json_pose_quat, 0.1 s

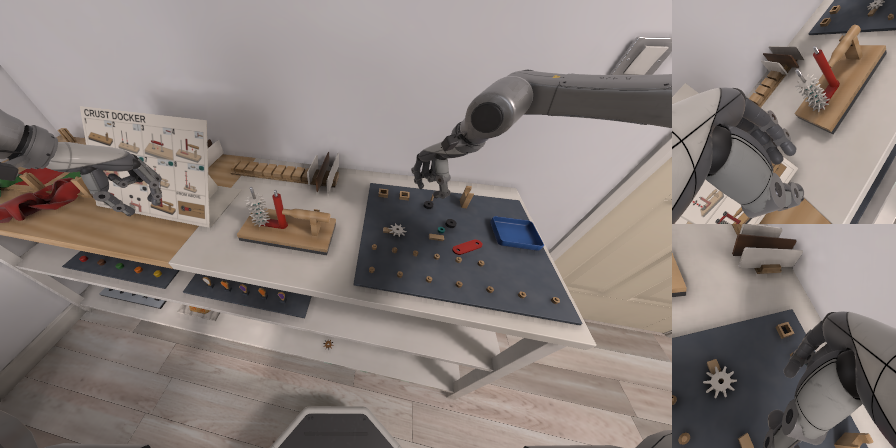R 616 -229 154, -18 -7 -98, 91 38 -19, 24, tips 15 21 123, 17 77 124, 7 47 80, -11 44 71. L 511 406 204, 0 0 -100, -78 62 0, 30, tips 15 -28 135, 26 -74 136, 7 -74 135, -11 -44 71. Base. Head 0 46. Camera 135 1 530, 70 0 -72, 0 -100 0
{"right": {"position": [0.616, -0.229, 0.154], "rotation": [0.054, -0.551, -0.829, 0.077], "gripper": 0.024, "thumb": [0.015, 0.021, 0.123], "index": [0.017, 0.077, 0.124], "middle": [0.007, 0.047, 0.080], "ring": [-0.011, 0.044, 0.071]}, "left": {"position": [0.511, 0.406, 0.204], "rotation": [0.000, 0.434, -0.901, 0.002], "gripper": 0.030, "thumb": [0.015, -0.028, 0.135], "index": [0.026, -0.074, 0.136], "middle": [0.007, -0.074, 0.135], "ring": [-0.011, -0.044, 0.071]}, "base": [0.000, 0.000, 0.000], "head": [0.002, 0.797]}

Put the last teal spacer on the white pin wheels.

{"right": {"position": [0.614, -0.277, 0.136], "rotation": [0.062, -0.532, -0.839, 0.096], "gripper": 0.022, "thumb": [0.015, 0.024, 0.123], "index": [0.018, 0.074, 0.124], "middle": [0.006, 0.047, 0.080], "ring": [-0.011, 0.043, 0.072]}, "head": [0.003, 0.797]}
